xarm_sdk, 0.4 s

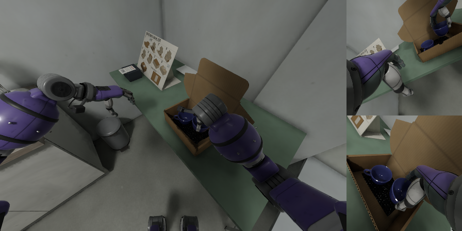R 445 -127 943, 0 0 -100, 91 -42 0, 71, tips 15 6 125, 20 91 126, 4 92 126, -13 89 122. L 486 218 996, 12 -12 -99, -70 70 -17, 73, tips 15 -3 124, 21 -91 125, 4 -91 125, -12 -91 122. Base. Head 0 51. Camera 135 0 1370, 63 0 -77, 0 -100 0
right.set_servo_cartesian([444.6, -126.8, 943.1, -179.9, 0.0, 64.9])
right.set_gripper_position(631)
right.move_thumb(15.3, 5.6, 124.9)
right.move_index(20.5, 91.3, 125.6)
right.move_middle(3.8, 92.4, 125.6)
right.move_ring(-12.6, 88.8, 121.9)
left.set_servo_cartesian([485.6, 217.6, 996.2, -170.5, 0.1, -135.1])
left.set_gripper_position(646)
left.move_thumb(14.7, -2.6, 124.4)
left.move_index(20.8, -90.5, 125.2)
left.move_middle(4.0, -90.6, 125.5)
left.move_ring(-12.4, -91.0, 121.8)
base.move(0.0, 0.0, 0.0)
head.move(0.0, 50.7)

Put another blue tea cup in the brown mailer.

right.set_servo_cartesian([445.0, -126.5, 897.2, -179.9, -0.1, 61.9])
right.set_gripper_position(502)
right.move_thumb(16.4, 28.6, 123.3)
right.move_index(20.0, 74.3, 125.7)
right.move_middle(3.9, 85.3, 125.4)
right.move_ring(-12.7, 88.6, 121.9)
left.set_servo_cartesian([485.6, 217.9, 996.2, -170.4, 0.1, -135.1])
left.set_gripper_position(648)
left.move_thumb(14.7, -2.5, 124.3)
left.move_index(20.7, -90.7, 125.1)
left.move_middle(4.1, -90.8, 125.5)
left.move_ring(-12.4, -91.2, 121.8)
base.move(0.1, 0.2, 0.0)
